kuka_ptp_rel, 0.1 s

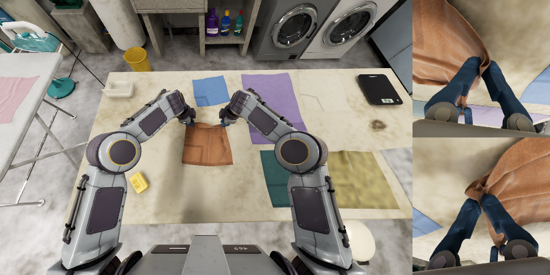R joints 105 1 40 52 39 -47 -111, 518 -83 892, 1 24 -97, -100 1 -1, 3. L joints 106 -1 37 52 34 -49 -106, 519 73 893, 0 -24 -97, 100 0 0, 2. Torso joints 461. Base. Head 0 69. Camera 216 0 1479, 36 0 -93, 0 -100 0

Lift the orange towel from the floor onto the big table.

R: PTP_REL {A1 1.78, A2 1.00, A3 0.88, A4 2.39, A5 0.40, A6 1.35, A7 0.28}
R: GRIP(5.7)
L: PTP_REL {A1 1.89, A2 0.96, A3 0.76, A4 2.42, A5 0.36, A6 1.28, A7 0.18}
L: GRIP(0.0)
